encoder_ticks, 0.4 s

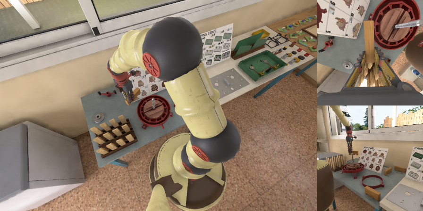R joints -20 6 30 99 0 44 -102, 512 180 996, 0 0 -100, -84 -54 0, 25. Torso joints 234. Base. Camera 37 170 1706, 44 -18 -88, -38 -93 0
1817,2118,2391,3180,2051,2547,884,25,234,0,0,2048

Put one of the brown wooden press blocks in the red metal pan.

1853,2053,2363,3209,2044,2611,1333,0,234,0,0,2048
